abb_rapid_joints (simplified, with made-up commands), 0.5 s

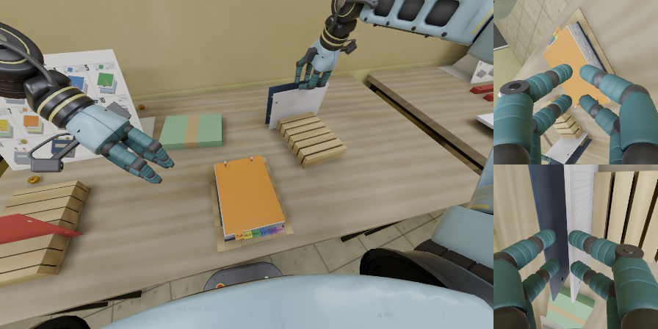R joints -47 138 48 77 -62 70 15, 604 -293 172, 31 5 -95, -94 -15 -32, 12, tips 18 -27 131, 19 1 127, -19 2 127, -19 -26 132. L joints -17 135 27 119 -8 69 80, 331 121 188, -30 -56 -77, 48 61 -63, 6, tips 18 11 131, 19 -11 131, -19 -12 131, -19 12 131. Torso joints 605. Base. Camera 126 -13 447, 58 -10 -80, -18 -98 0
T_ROB_R: MoveAbsJ [-46.9,138.4,47.8,77.3,-62.4,69.7,15.0], v10, fine, tool0;
T_ROB_R: g_MoveTo 11.9;
T_ROB_R: Set_thumb [18.3,-27.3,131.4];
T_ROB_R: Set_index [18.6,0.8,127.0];
T_ROB_R: Set_middle [-18.6,1.7,127.2];
T_ROB_R: Set_ring [-18.6,-26.2,131.6];
T_ROB_L: MoveAbsJ [-17.3,135.5,26.6,118.6,-8.2,69.2,79.8], v10, fine, tool0;
T_ROB_L: g_MoveTo 6.1;
T_ROB_L: Set_thumb [18.3,11.3,130.8];
T_ROB_L: Set_index [18.6,-11.0,130.9];
T_ROB_L: Set_middle [-18.6,-11.6,130.8];
T_ROB_L: Set_ring [-18.6,11.6,131.2];
Set_torso [605.4];
Set_base [0.0,0.0,0.0];

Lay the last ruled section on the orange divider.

T_ROB_R: MoveAbsJ [-46.8,138.5,47.8,77.1,-62.3,69.9,15.0], v10, fine, tool0;
T_ROB_R: g_MoveTo 12.6;
T_ROB_R: Set_thumb [18.3,-27.6,131.9];
T_ROB_R: Set_index [18.6,0.7,127.6];
T_ROB_R: Set_middle [-18.6,1.9,127.5];
T_ROB_R: Set_ring [-18.6,-25.9,132.0];
T_ROB_L: MoveAbsJ [-8.1,127.5,25.5,116.6,-25.0,87.0,68.8], v200, fine, tool0;
T_ROB_L: g_MoveTo 6.4;
T_ROB_L: Set_thumb [18.3,11.5,130.9];
T_ROB_L: Set_index [18.6,-11.3,131.0];
T_ROB_L: Set_middle [-18.6,-11.8,130.7];
T_ROB_L: Set_ring [-18.6,11.6,130.5];
Set_torso [604.0];
Set_base [-0.1,0.0,0.0];
